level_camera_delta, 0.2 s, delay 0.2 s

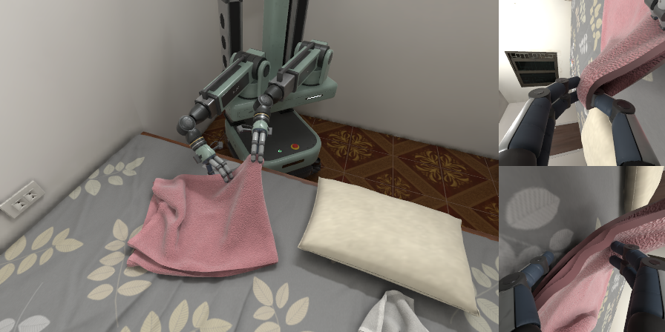R -92 720 608, 57 60 -56, 43 -80 -42, 83, tips 0 -51 146, 12 49 147, -12 49 147. L 32 581 579, -11 24 -97, 3 97 24, 0, tips 0 8 146, 12 -9 147, -12 -6 147. Camera 775, 1 73 69, 100 -1 0

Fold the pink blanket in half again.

R513500462500506500501t500500500i500500500m500500500 L500500500500500500500t500471482i500523488m500524487
